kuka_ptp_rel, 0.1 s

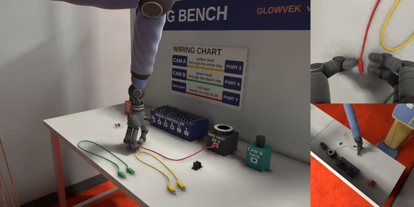R joints 85 43 -125 102 -53 -11 -56, 666 -299 5, 0 0 -100, -92 -39 0, 23, tips 0 -23 159, 15 22 160, -15 22 160. Torso joints 928. Base. Camera 36 -1150 518, 63 73 -28, 76 -65 1

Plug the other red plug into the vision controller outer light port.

PTP_REL {A1 0.18, A2 0.08, A3 0.07, A4 0.13, A5 -0.19, A6 0.10, A7 0.05}
GRIP(22.1)
